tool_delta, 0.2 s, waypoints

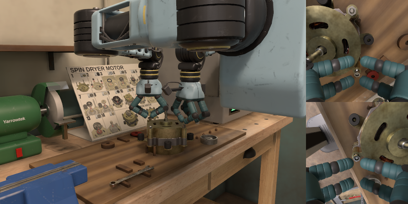R 109 217 798, 0 100 0, -46 0 89, 8, tips 19 -12 109, 19 12 108, -19 12 108, -19 -12 108. L -13 216 869, 0 100 0, -100 0 4, 7, tips 19 12 109, 19 -11 109, -19 -12 108, -19 12 108. Base. Camera 318, 0 18 98, 100 0 0

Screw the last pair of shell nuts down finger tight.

R500500506500500500495t500501500i500499500m500499500r500501500 L500500506500500500501t500500501i500499501m500500501r500500501 B500500500
